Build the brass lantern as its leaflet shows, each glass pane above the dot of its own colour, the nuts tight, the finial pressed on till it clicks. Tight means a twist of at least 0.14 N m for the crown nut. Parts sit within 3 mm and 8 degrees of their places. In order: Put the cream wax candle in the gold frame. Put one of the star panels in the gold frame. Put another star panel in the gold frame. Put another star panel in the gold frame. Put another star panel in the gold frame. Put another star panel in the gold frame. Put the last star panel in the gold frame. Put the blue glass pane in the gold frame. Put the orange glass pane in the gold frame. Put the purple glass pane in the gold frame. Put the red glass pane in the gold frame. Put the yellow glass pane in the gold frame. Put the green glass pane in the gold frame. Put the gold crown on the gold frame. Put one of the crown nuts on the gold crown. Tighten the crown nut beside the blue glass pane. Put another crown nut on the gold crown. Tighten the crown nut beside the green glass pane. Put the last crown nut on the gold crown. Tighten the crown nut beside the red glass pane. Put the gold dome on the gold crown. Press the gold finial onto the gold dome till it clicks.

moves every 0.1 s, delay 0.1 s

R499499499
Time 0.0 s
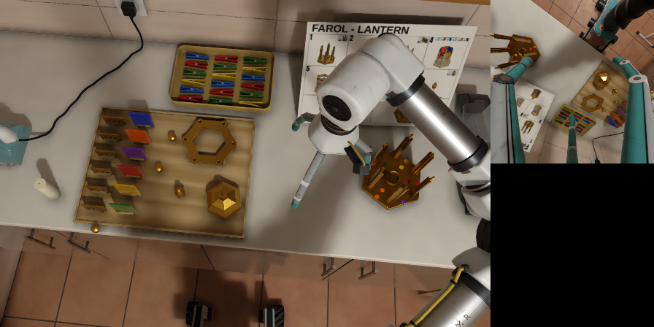C568 R534704326500600498400500499175t500404700i583548700m417548700e604667283

B501504503
B504514509
B507529518
B510543527
B511554533
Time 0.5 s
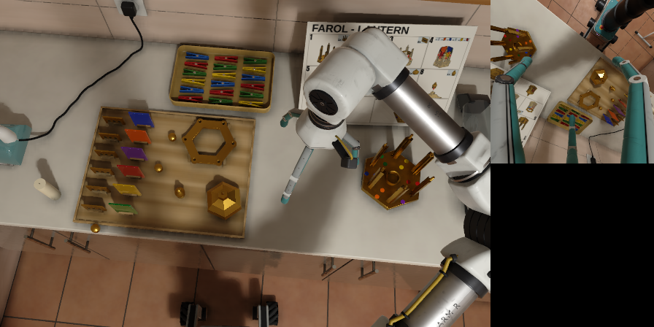C568 R525705330499600498400499496175t500404700i583548700m417548700e596667289

B513560537
B513561538
B513557537
B511550533
B509539527
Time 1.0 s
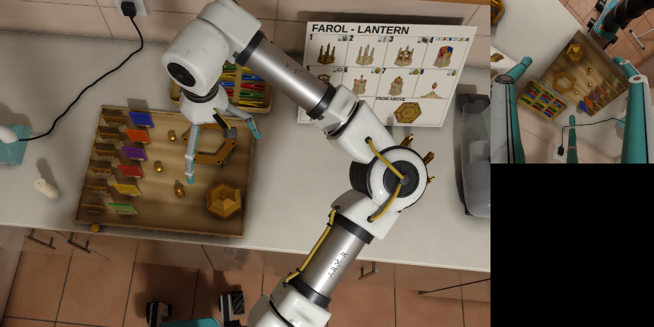C568 R471704341501600498402501482175t500404700i583548700m417548700e549666311

B506526518
B503512509
hold
hold
hold
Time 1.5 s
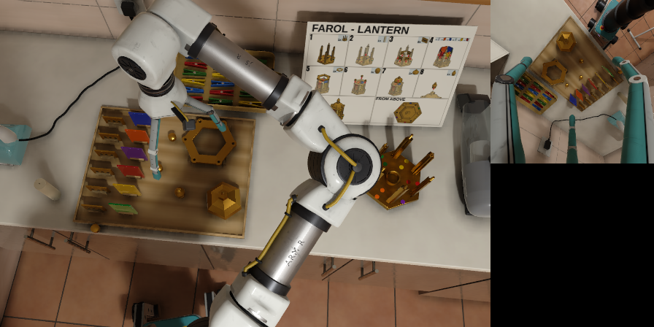C568 R462704342500600498402500479175t500404700i583548700m417548700e541667314

hold
hold
hold
hold
hold
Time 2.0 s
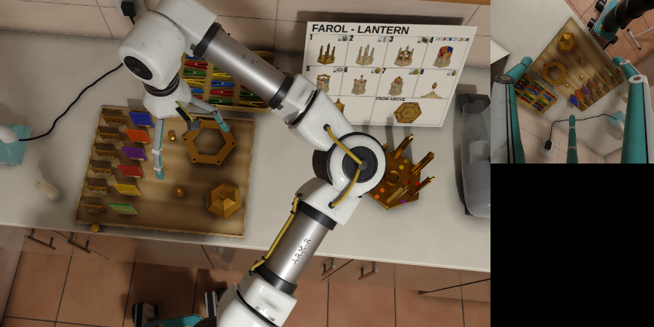C568 R462705342500600498402500479175t500404700i583548700m417548700e540667315

hold
hold
hold
R499500498e503500499
Re504498498
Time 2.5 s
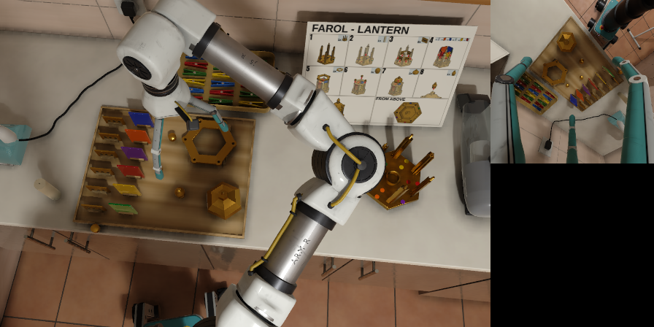C568 R462705342500600498402500479175t500404700i583548700m417548700e540667315

Re505494498
Re505492497
R499499499e506490497
Re506489497
Re506488498
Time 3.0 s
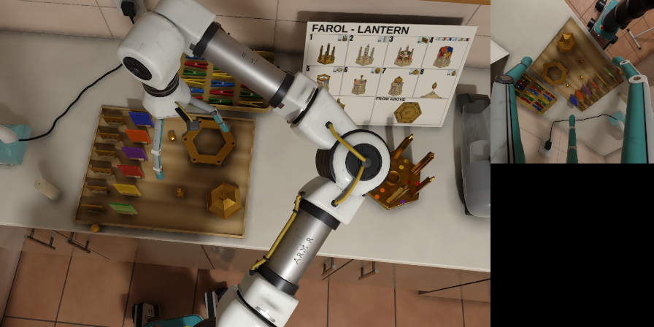C568 R462705342500600498402500479175t500404700i583548700m417548700e541664314

Re507486497
Re507486497
Re506487497
R499498499e505490498
Re504493498
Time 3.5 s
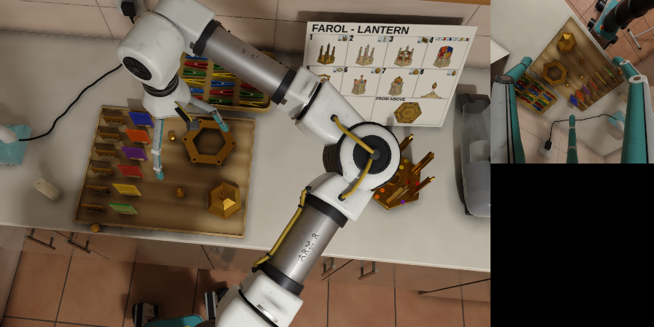C568 R462705342500600498402500479175t500404700i583548700m417548700e542658314

Re504495498
hold
R498498498
hold
hold
R493500498500499500500t500503501i497498501m503498501
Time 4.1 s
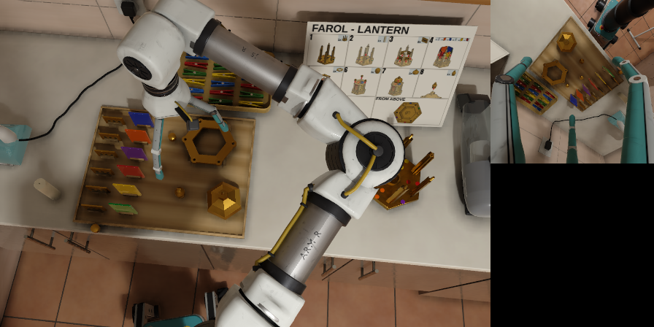C568 R462705342500600498402500479175t500404700i583548700m417548700e543655314

R487503497500498500500t500510503i487492504m513492504
R477507497500496500500t500504500i496498500m504498500
R468510497500494500500t500510502i487493503m513493503
R458514496500492500500t500496498i505503497m495503497
R450517495500490500500t500501499i500500498m500500498
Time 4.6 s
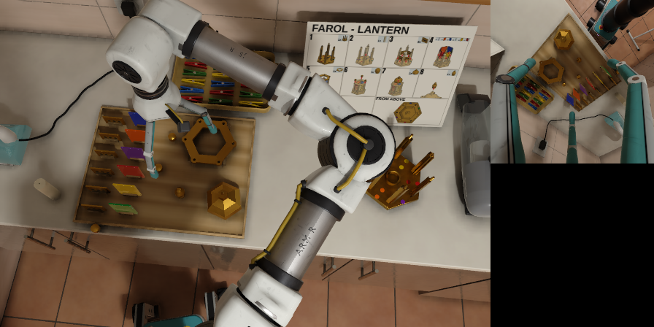C568 R455707342500600498404500474155t500414702i572541702m428541702e536656319

R443519493501489500500t500505498i498499497m502499497
R439520492501488500500t500510499i492495499m508495499
R437520492501488500500t500510500i491495500m509495500
R437521492500488500500t500510500i495497500m505497500
R437522492500488501500t500511500i496498500m504498500
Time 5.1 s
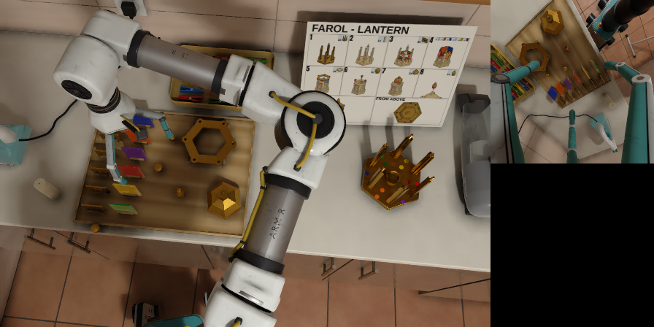C568 R434715339501600499408500460143t500421700i567539700m433539700e520657327

R437522493500488501500t500510500i494497500m506497500e449507515
R438522493501488501500t500504500i490494500m510494500
R437521493501488500500t500506500i490494500m510494500
R437521492501488501500t500510500i490494500m510494500
R437521492500488500500t500512500i487493500m513493500
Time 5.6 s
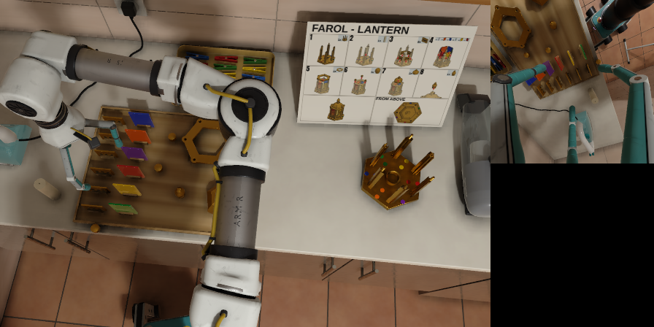C568 R409724336501600499417500445117t500434700i556532700m444532700e497660333

R437522492500488501500t500526498i468482497m532482497
R437521493501488501500t500501500i499499500m501499500
R439521493501488501500t500499500i504502500m496502500
R443519494501489501500t500502501i505503501m495503501
R450516494501490501500
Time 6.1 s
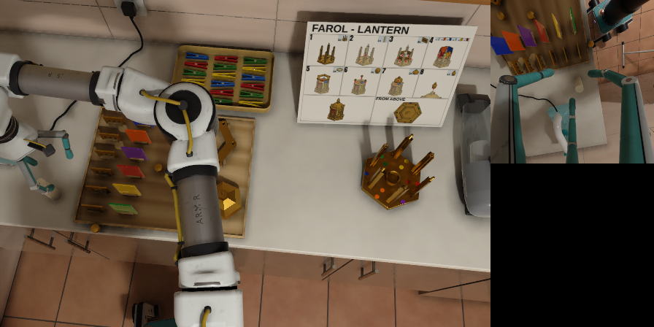C568 R381735332502600498429500430088t500448700i543525699m457525699e467666332

R459513495501492501500t500501500i498499500m502499500
R470510495501494500500t500501500i497498500m503498500
R479507497500496500500t500504499i496498499m504498499
R488503498t500518497i482489497m518489497
Rt500502500i499499500m501499500
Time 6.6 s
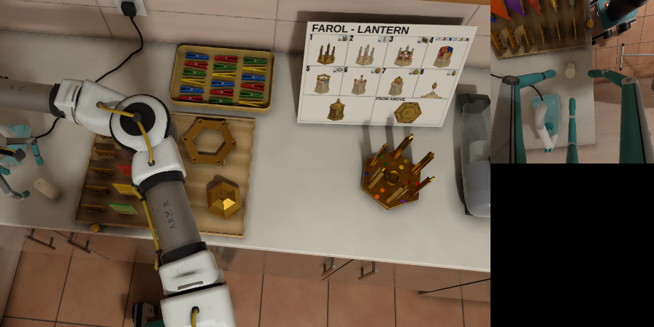C568 R367740331502600499436500423069t500459699i535520699m465520699e454668329

Ri504502501m496502501
hold
hold
hold
hold
R499499498
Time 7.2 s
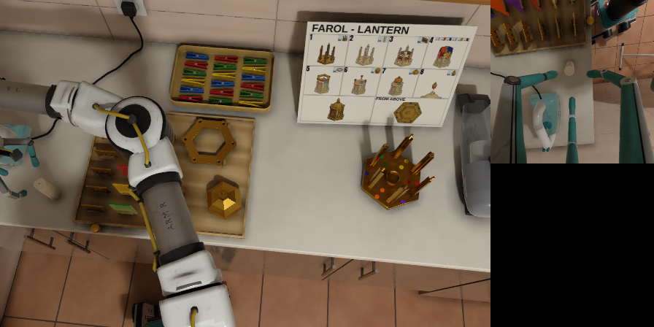C568 R366740331501600499437500423069t500459700i536520699m464520699e454668329

R498499498
hold
R498499498
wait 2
R500504499t500503500i496498500m504498500
R501511500t500510498i488493498m512493498
R503522502t500504500i497498500m503498500
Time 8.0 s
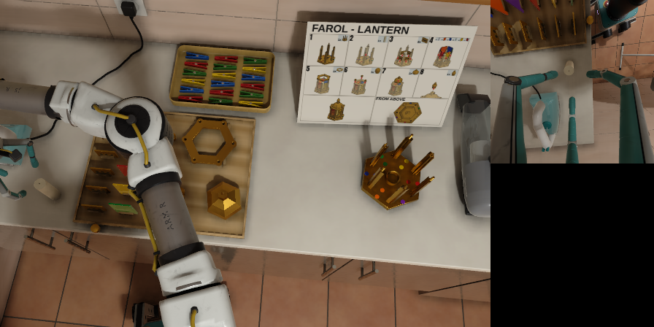C568 R366741331501600499437500423060t500463699i531518699m469518699e454669329

R504529503t500513498i485492497m515492497
R504533503t500500501i502501501m498501501
R504534503t500505499i493496499m507496499
R502532502t500496501i506503502m494503502
R501530501501500500500t500499501i503502501m497502501
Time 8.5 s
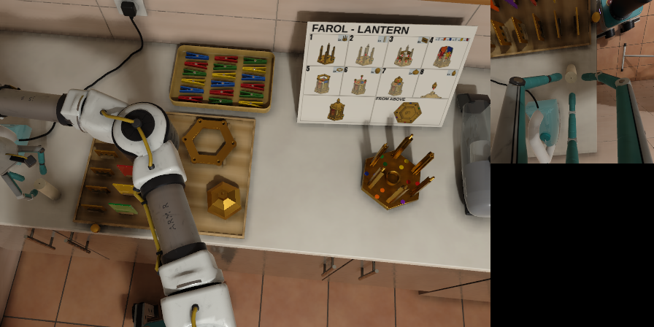C568 R368754332502600499437500423044t500470698i524514698m476514698e455676329

R500528499t500498501i504502501m496502501
R500526498
R499522499
R499517499
R499510499
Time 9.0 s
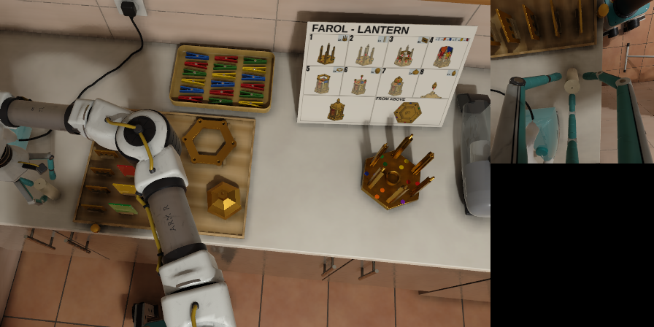C568 R368765333501600499437500423051t500468700i527516699m472516699e455682329

hold
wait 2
R500499499t500503500i498499500m502499500
R500498499t500503499i496498499m504498499
R501497499t500511497i486492496m514492496
Rt500504500i497498500m503498500
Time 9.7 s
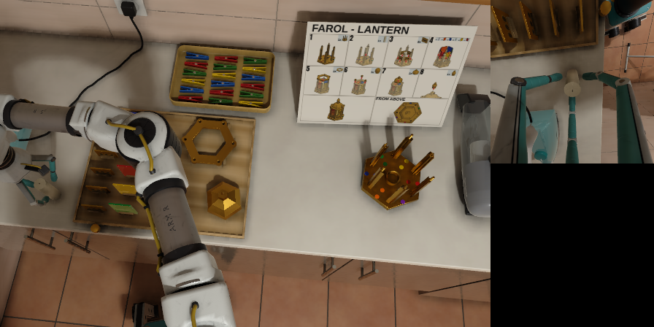C568 R368766333501600499437500423044t500471699i525514699m475514699e455682329

R500497498t500502501i499500501m501500501
Rt500503500i495497500m505498500
Rt500513497i483490495m517490495
Rt500503501i499499501m501499501
Rt500501500i498499500m502499500
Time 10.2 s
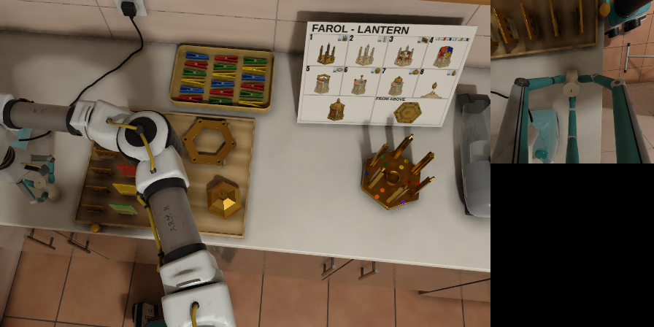C568 R369766332501600499437500423025t500479698i516509698m484509698e455682329

Rt500510497i486493496m514492496
Rt500520493i474485489m526485489
Rt500522492i472484487m528483487
hold
hold
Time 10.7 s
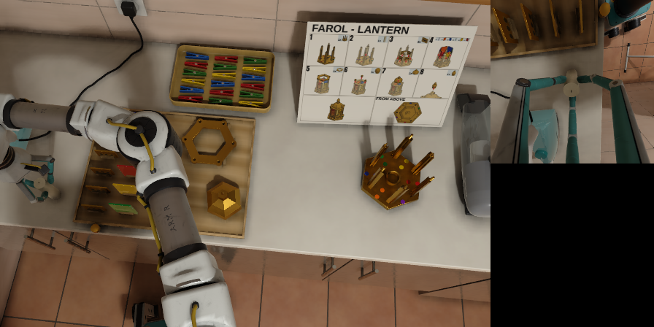C568 R369766332501600499437500423024t500480698i515509698m485510698e455682329

Rt500520493
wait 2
R499493499
R499486499
R499475499
R500465498
R500453499
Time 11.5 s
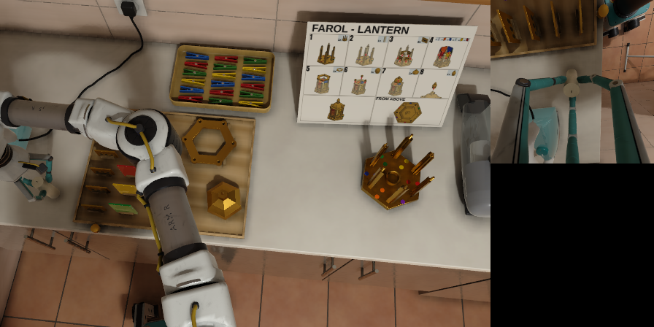C568 R368762332501600499437500423023t500481698i515509698m485510698e455680329

R501445499
R510441499
R521442499
R538451501
R550460501
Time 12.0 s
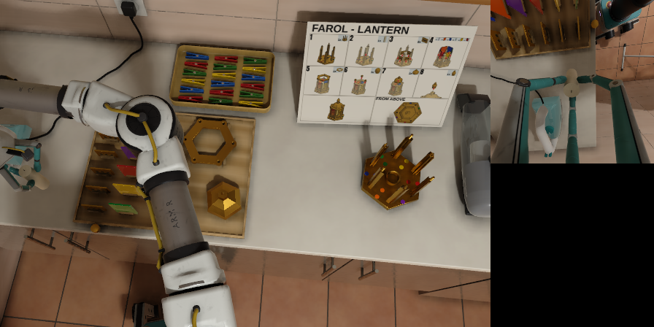C568 R371741333501600499437500423023t500481698i515509698m485510698e459669330

R559467502
R561469501
R561470501
R560471501
R560472501
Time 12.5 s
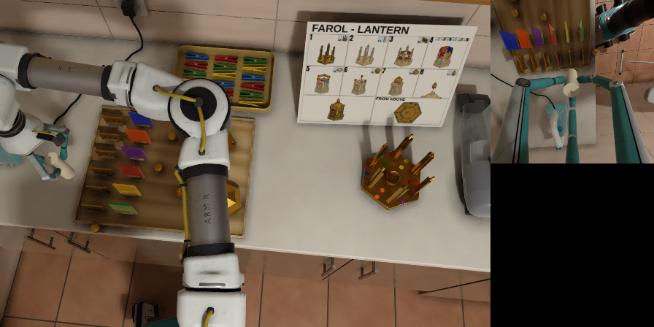C568 R395726334501600500437500423023t500481698i515509698m485510698e482661333

R562475501
R564482501
R566488500
R567494500
R567498499
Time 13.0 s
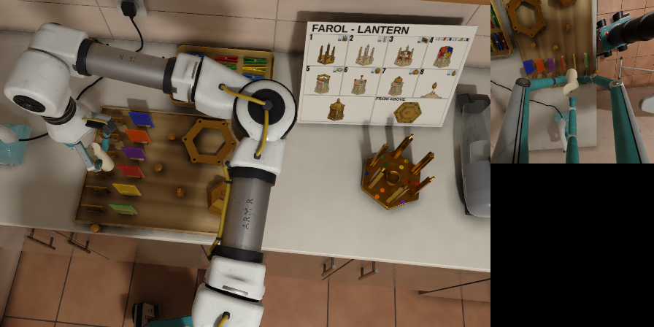C568 R424717336501600500437500423023t500481698i514509698m485510698e513658329

R567500499t500519494i473485488m527482487
R567501499e561506471
R567500499e560506467
R566499499e558506464
R566499499e554508462
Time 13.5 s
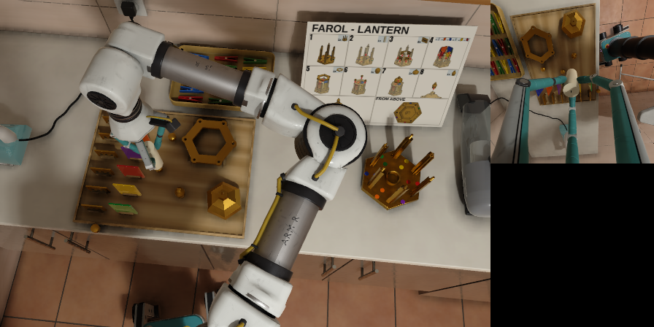C568 R453717337501600500437500423023t500481698i514509698m485509698e539661318

R566498499500499499500
R567498499
R567498499
R566498499
R566498500
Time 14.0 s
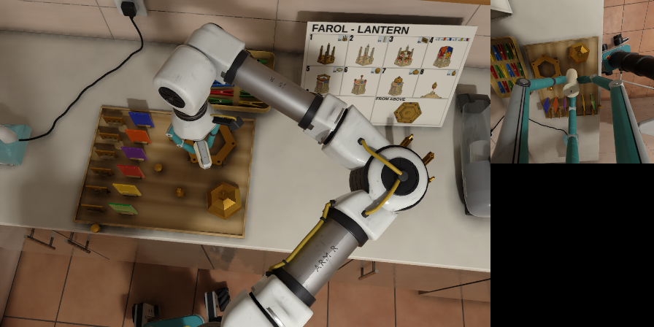C568 R479717338501600500437500422023t500481698i514509698m485509698e556664304

R566498500
R566498499
R566498499
R566498499
R566499499
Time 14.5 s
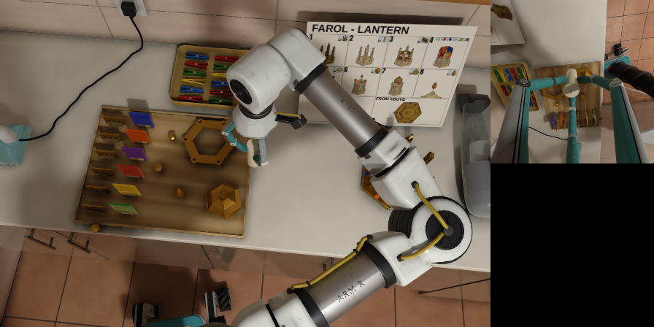C568 R507717339501600499437500422023t500481698i514509698m485509698e570668286

R567499499i474485488m528482486
R567499499
R566499499500499499500
R566499499
R566498499
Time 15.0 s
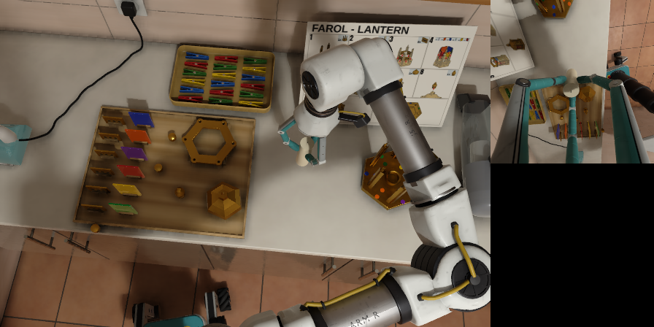C568 R538717340501600499438500422023t500480698i514508698m485509698e578671268

R565497499
R561497499
R553498499
R543498499
R531498499
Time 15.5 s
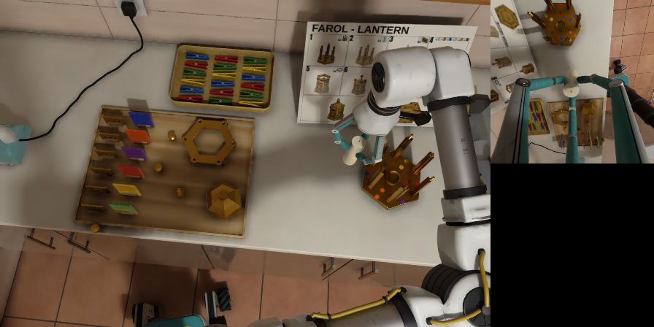C568 R562717341501600499438500421023t500480698i514508698m485509698e580672262

R521498499
R511498499
hold
hold
hold
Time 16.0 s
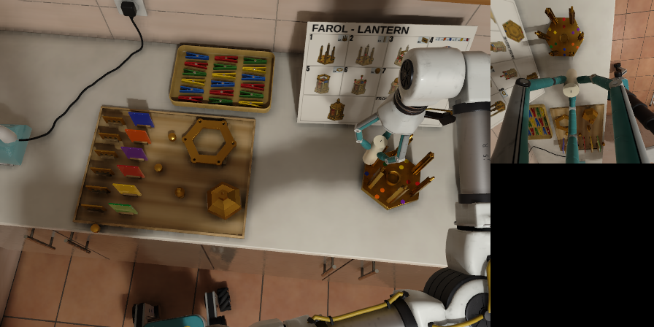C568 R572717342501600499438500421023t500480698i514508698m485509698e580672260

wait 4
R498498498
hold
hold
hold
R504498499
R511498500
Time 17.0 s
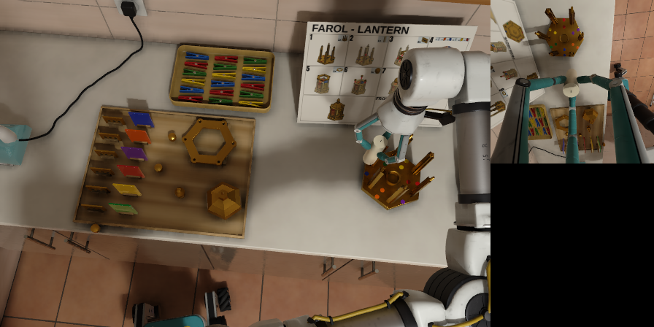C568 R572717342502600499438500421023t500480698i514508698m485509698e580672260

R521499501
R529500502500501501500
R539500503
R547501503
R550502503500501500500
